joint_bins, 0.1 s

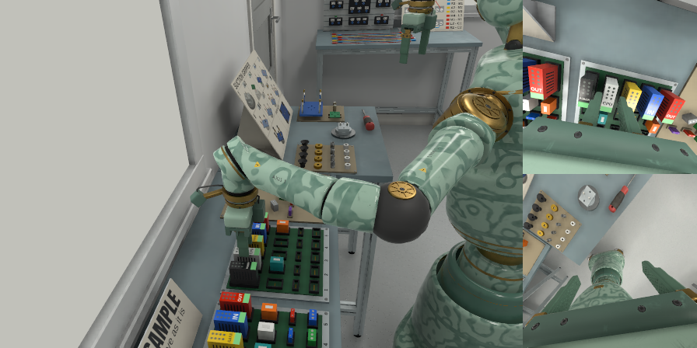R joints 142 35 -92 111 -93 120 -143, 393 -122 304, 0 0 -100, 0 -100 0, 110. L joints 130 100 -114 91 123 -114 66, 364 622 71, 1 0 -100, 59 -81 0, 29. Torso joints 235. Base. Camera -103 999 621, 62 -58 -53, -71 -70 -6

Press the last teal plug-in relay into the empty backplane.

128 128 128 128 128 128 128 255 127 120 131 126 136 124 134 67 128 128 128 128
